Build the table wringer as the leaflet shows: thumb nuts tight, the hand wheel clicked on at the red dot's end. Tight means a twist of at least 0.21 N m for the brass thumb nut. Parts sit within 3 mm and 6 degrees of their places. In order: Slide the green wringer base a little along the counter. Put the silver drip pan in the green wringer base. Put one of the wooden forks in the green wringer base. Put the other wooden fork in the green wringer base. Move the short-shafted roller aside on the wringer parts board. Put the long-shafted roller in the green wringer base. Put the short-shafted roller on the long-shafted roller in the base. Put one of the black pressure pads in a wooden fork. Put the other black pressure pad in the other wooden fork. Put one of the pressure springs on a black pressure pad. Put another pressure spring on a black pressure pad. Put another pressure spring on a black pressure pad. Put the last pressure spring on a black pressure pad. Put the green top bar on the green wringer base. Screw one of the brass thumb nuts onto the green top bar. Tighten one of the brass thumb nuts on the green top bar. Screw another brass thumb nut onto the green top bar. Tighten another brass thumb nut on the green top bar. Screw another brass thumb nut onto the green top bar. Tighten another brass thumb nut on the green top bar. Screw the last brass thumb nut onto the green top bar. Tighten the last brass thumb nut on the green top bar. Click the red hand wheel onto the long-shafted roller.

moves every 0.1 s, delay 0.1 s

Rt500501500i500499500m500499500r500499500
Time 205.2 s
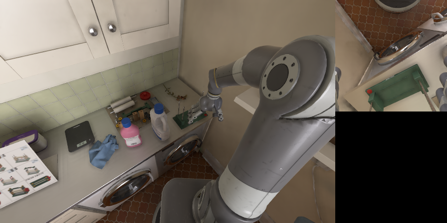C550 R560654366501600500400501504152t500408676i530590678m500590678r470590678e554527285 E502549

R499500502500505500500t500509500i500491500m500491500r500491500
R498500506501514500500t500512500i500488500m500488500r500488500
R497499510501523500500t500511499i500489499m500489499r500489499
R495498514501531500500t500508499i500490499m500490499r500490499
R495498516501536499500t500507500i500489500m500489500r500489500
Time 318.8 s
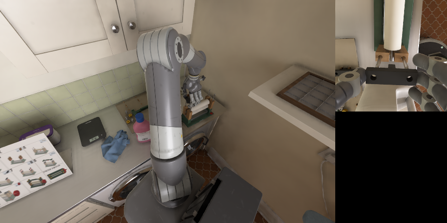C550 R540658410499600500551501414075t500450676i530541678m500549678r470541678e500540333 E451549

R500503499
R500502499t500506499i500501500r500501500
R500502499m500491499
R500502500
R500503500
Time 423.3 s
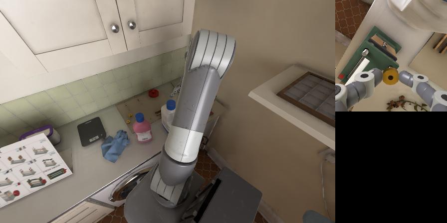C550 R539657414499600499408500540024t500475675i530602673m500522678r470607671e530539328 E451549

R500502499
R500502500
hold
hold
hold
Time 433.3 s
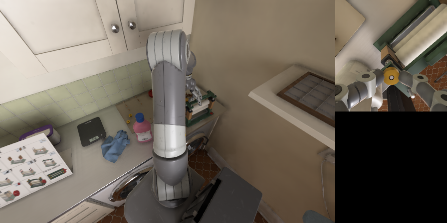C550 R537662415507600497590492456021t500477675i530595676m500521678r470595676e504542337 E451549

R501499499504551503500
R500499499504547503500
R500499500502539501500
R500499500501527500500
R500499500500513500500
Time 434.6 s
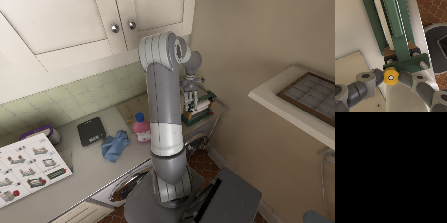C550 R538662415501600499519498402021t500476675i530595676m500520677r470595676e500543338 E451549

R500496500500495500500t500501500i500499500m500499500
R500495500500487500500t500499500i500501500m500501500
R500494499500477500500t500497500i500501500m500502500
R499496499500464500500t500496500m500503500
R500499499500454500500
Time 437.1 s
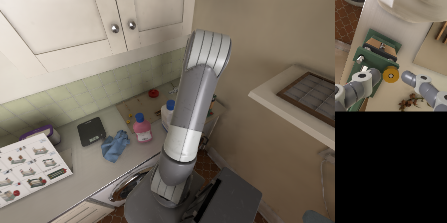C550 R539660414499600500413499549032t500471676i530622659m500527678r470618662e529539329 E451549

R500503500500493500500r500503497
R500501500500497500500
hold
hold
hold
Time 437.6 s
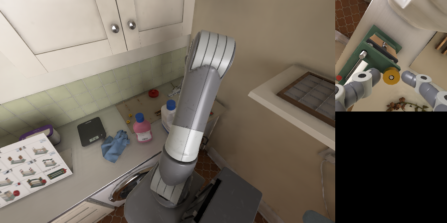C550 R539661415499600500409499540032t500471676i530622659m500527678r470616665e531540329 E451549

R501500500500501500500t500504500i500503498m500496500r500509492
R500500500500502500500t500507500m500493500
R500500500500505500500t500503499i500501499m500495498r500507494
R500500500500509500500t500506498i500495504m500490496r500502498
R500500500500518500500t500509497i500493506m500485494r500497503
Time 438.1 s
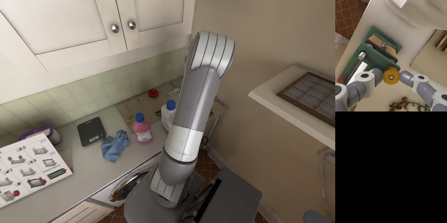C550 R539662415499600500412499548024t500475675i530623658m500522677r470619662e530540329 E451549

R500499500500527500500i500492506r500494505
R500499499500537500500i500492506r500493505
R500499499500546500500t500509497i500492506m500486496r500493505
R500499500501550500500i500492505
R500499499501550500500i500492505r500495503
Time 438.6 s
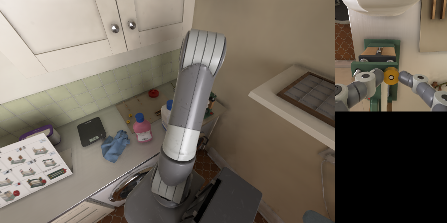C550 R539662414499600501469499595021t500477675i530610668m500521677r470610669e524539330 E451549

R500500499503549500500i500492505r500495503
R499500499505547499500i500492505r500495503
R499500499505545498500i500492504r500495503
R499500499503544499500e487498499
R499500500502545499500i500496502
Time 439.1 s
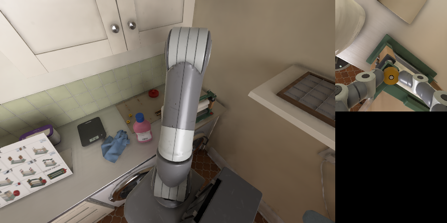C550 R538662414504600507555492583021t500477675i530598675m500521678r470603673e516537328 E451549

R500500500501547499500i500496502r500498501
R499500500500548499500
R499500500500549500500
R500500501500550500500
R500500500500551499500m500485494r500499500
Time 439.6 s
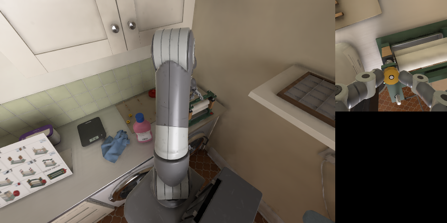C550 R537662414508600501600492504021t500477675i530595677m500521678r470601674e507540333 E451549

R500500500500551500500e490507510
R501500500501550502500t500508498r500498501
R501499500503550503500r500497501
R501499499504551503500
R500499499503547503500
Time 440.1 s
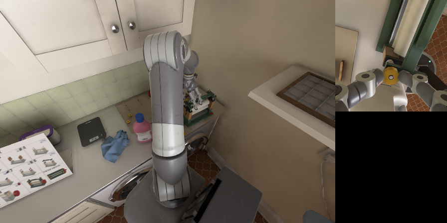C550 R537662415503600498558497419021t500477675i530595677m500521677r470597675e502543337 E451549

R500499500502539501500t500509497m500486495r500497501
R500499500501527500500
R500499500500513500500
R500499500500503500500
hold
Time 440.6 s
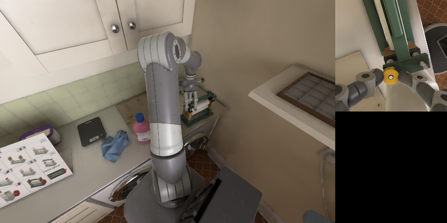C550 R537662415501600499519499402021t500476675i530595677m500521677r470595676e499544338 E451549

hold
R500498500500498500500t500505498m500493497
R500497500500495500500t500501500m500499500
R500495500500487500500t500499500m500501500
R500494499500476500500t500497500m500502500
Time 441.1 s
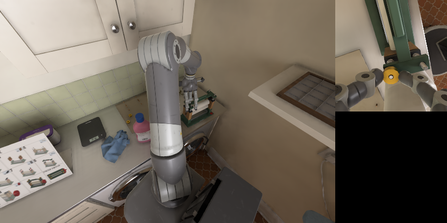C550 R537661415501600499529499404024t500476676i530595677m500522678r470595676e500543337 E451549

R500496499500464500500t500496500m500503500e513494493
R499499499500455500500m500503500
R500500500500450500500i500510495r500510495
R499500500500449500500i500517491m500502500r500519489
R500500499500450500500t500499500i500523486r500520488
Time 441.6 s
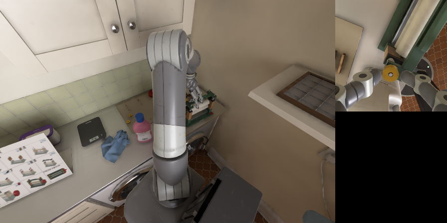C550 R537660415502600500591498459031t500472676i530603672m500526678r470603672e507540334 E451549

R500500499500450500500i500518487r500518488
R500499500500450500500m500501500r500513491
R500499500500450500500i500505496r500508494
R500500499499450500500i500509492r500504497
R501500500499450500500i500509492e517499496
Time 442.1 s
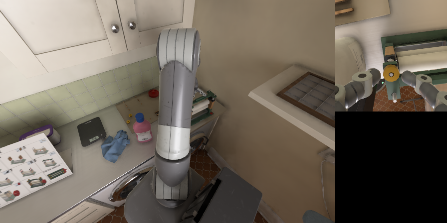C550 R537660414502600501585498553033t500471676i530620661m500527678r470624658e513538331 E451549

R501500500500450501500i500505496r500501499
R501500500500450501500i500503497
R500500499500450500500i500501499
R499500500500450500500r500502498
R500500500500450500500
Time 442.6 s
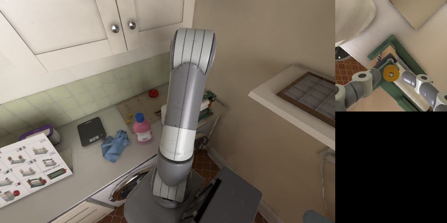C550 R538660414500600502503498600033t500471676i530625657m500527678r470623658e521538329 E451549

R501500500499450500500
R501500500499450500500
R500500500500452500500
R500501500500458500500
R500502500500466500500
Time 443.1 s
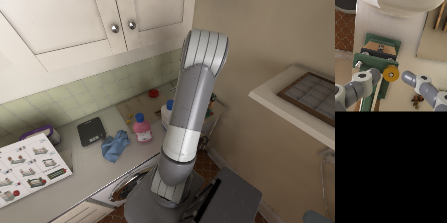C550 R539660415499600500422499563033t500471676i530625657m500527678r470623659e527539329 E451549

R500503500500477500500
R500504500500487500500
R500503500500493500500
R500501500500497500500
R500500500500499500500
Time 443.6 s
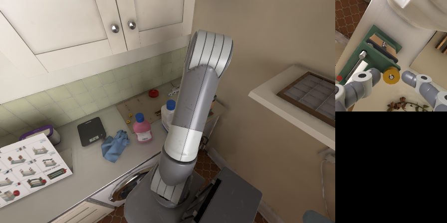C550 R539661415499600500409499540033t500471676i530625657m500527678r470623659e530540329 E451549

hold
hold
R500500500500501500500t500508500m500492500r500502498
R499500500500503500500t500502499m500497499
R499500500500506500500t500505499i500497502m500492498r500499500
R500500500500509500500t500501500i500500499m500498500r500502498
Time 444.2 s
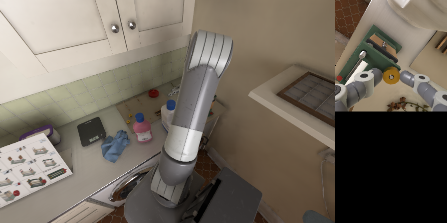C550 R539661415499600500410499543026t500474676i530624657m500523678r470622659e529540329 E451549

R500500500500517500500t500505499i500498502m500493498r500502498e500499500
R500499500500526500500t500509497i500495504m500488496r500499500
R500500499500537500500t500511497i500492506m500485495r500495504
R500499499500547500500i500492506r500493505
R500499500501550500500i500492506m500485495r500495503
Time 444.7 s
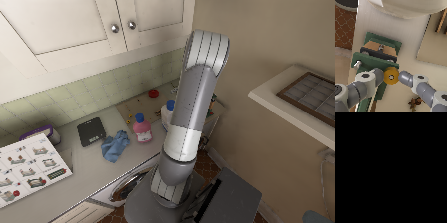C550 R539662414499600500443499582021t500477675i530617663m500521677r470614666e526539330 E451549

R500500500501550500500i500492505r500497502
R500500499503549500500i500492505
R499500499505547499500i500492505r500502498
R499500499505545499500i500492505
R499500499504544499500i500492505r500503498
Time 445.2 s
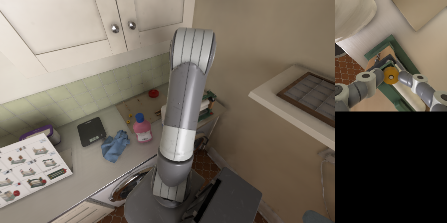C550 R538662414502600506532494594021t500477675i530605671m500521678r470604673e517537329 E451549

R499500500502545499500i500491504
R500500500501547499500e486503506
R500500501500548499500
R500500501500549499500
R500500501500550499500
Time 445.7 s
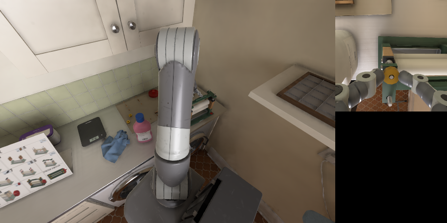C550 R537662414508600503594491533021t500477675i530595676m500521678r470605672e508539332 E451549

R500500500500551500500
R501500500501551501500
R501500500501550502500e493507508
R501499499502550503500
R501499499503550503500
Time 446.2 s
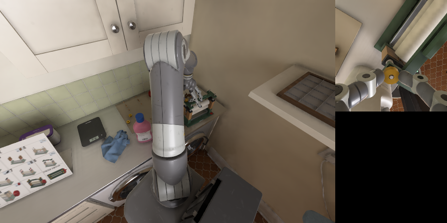C550 R537662415505600497579494440021t500477675i530595676m500521678r470605672e503543337 E451549

R501499499503547502500
R500499499502539501500
R500499499501527500500
R500499499500513500500
hold
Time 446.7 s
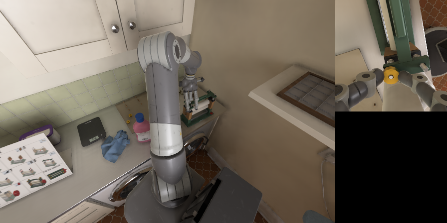C550 R537661415501600499520499402021t500477676i530595676m500521678r470605672e499544338 E451549

hold
R500498500500498500500t500508497i500500501m500488496r500502498
R500497499500495500500t500503499i500500501m500495499r500501499
R500495499500486500500t500499500i500499500m500501500r500501500
R500494499501476500500t500498500i500499500m500502500e509494494
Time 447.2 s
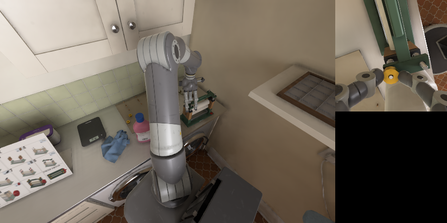C550 R537661415501600498525498403022t500476676i530595676m500521678r470602674e500543337 E451549

R500496499501464500500t500497500i500500499m500503500e513493493
R499498500500454500500t500496500m500504500e514494494
R500500501500450500500i500503499
R500500500500450500500i500513494r500509494
R500499499500450500500i500516491m500502500r500514490
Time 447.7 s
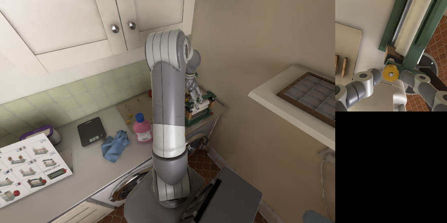C550 R537660415501600500587499451030t500472676i530597675m500525678r470605672e507540334 E451549

R500499499500450500500t500499500i500516490
R500500499500450500500i500515490r500510492
R500500500500450500500i500511492r500508493
R500500500500450500500i500509493
R500500499499450500500i500506495
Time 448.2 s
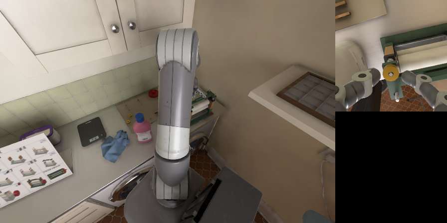C550 R537660414501600501589498545033t500471676i530619661m500527678r470622659e513538331 E451549

R500500499499450500500
R500500500500450501500r500501499e516499496
R500500500500450501500
R501500500500450500500
R500500500500450500500
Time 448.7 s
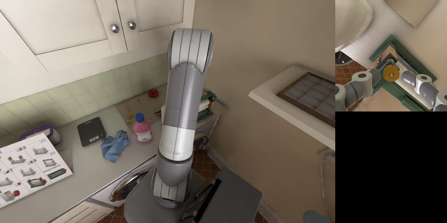C550 R538660414500600501513499599033t500471676i530624657m500527678r470625657e521538330 E451549

R500500500500450500500
R501500500500450500500
R501500500500452500500
R500501500500458500500e514503499
R500503500500466500500
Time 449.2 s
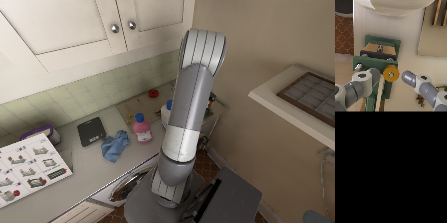C550 R539660414499600501427499568033t500471676i530624657m500527678r470625657e528539329 E451549

R500504500499477500500
R500503500499487500500
R500502501500494500500
R500501500501497500500
hold
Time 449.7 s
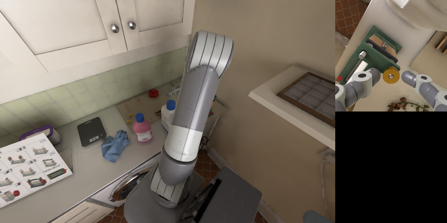C550 R539661415499600500409499541033t500471676i530624657m500527678r470625657e530540329 E451549

R500500500500500500500
R500500500
hold
hold
hold
R500500500500501500500t500506500m500491500
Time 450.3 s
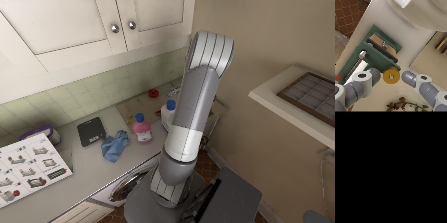C550 R539662415499600500409499540033t500471676i530624657m500527678r470625657e530540329 E451549

R500500500500503500500m500490500
R500500500500505500500t500506500m500495500
R500499499500509500500t500506500m500500499
R500499499500517500500t500503499m500494498r500499501
R500500500500526500500t500506497i500495505m500486495r500494505
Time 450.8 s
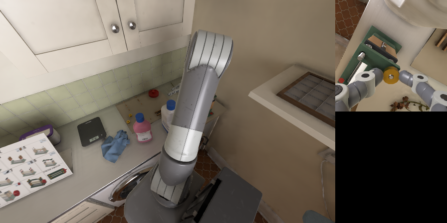C550 R539661414499600500414499551023t500477677i530624657m500523679r470625657e529539329 E451549

R499500500500537500500t500509496i500493506m500480493r500493506
R500500500500547500500t500510496i500493506r500492506
R500499499500550500500i500492506r500492506
R500499499501550500500i500492506r500492506
R500500499503549500500i500492506r500492505
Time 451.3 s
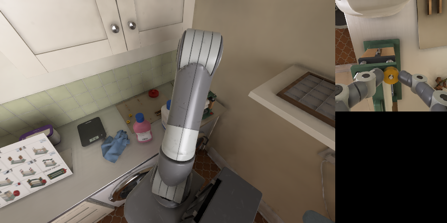C550 R538662414499600501478499598021t500477676i530615665m500520678r470614665e522538330 E451549

R500500498505547499500i500492505r500492505
R499500499505545499500i500492505r500492505
R499500499503544499500r500492505e487498498
R499500499502545498500i500494503r500492505
R500500500501547499500r500493504
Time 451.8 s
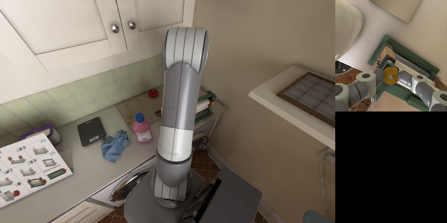C550 R538662414505600507563492578020t500477675i530604672m500521678r470602673e513537329 E451549

R500500500500548499500i500496502
R500500500500549499500i500496502
R500500500500550500500
R500500500500551500500
R500500500500551500500i500497501e490508511
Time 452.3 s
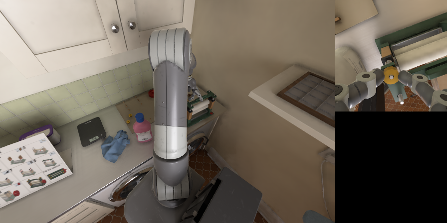C550 R537662414508600500599492494020t500477675i530598675m500521678r470597676e505541335 E451549

R500499500501550502500
R501499499503550503500
R501499499504550503500
R500499499503547502500
R500499499502539501500
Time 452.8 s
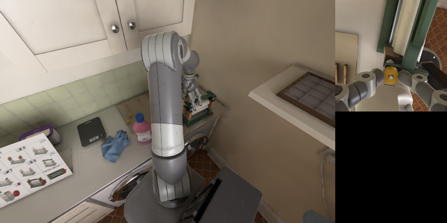C550 R537662415502600498551497414021t500477676i530595676m500520678r470597676e500543338 E451549

R500499500501527500500
R500499500500513500500
hold
hold
R499498500501498500500t500508497m500486495
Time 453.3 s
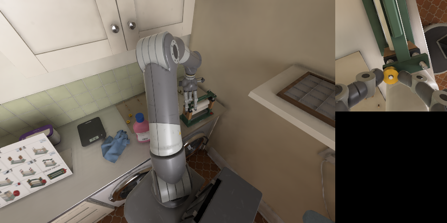C550 R537662415501600498519498402021t500476676i530595676m500520678r470597676e498544338 E451549

R499496500501495500500t500503499m500495498
R499495500500486500500t500499500m500501500
R500494500500476500500t500498500m500502500
R500496500500464500500t500496500m500503500
R500499499500454500500t500495500m500504500e516494494
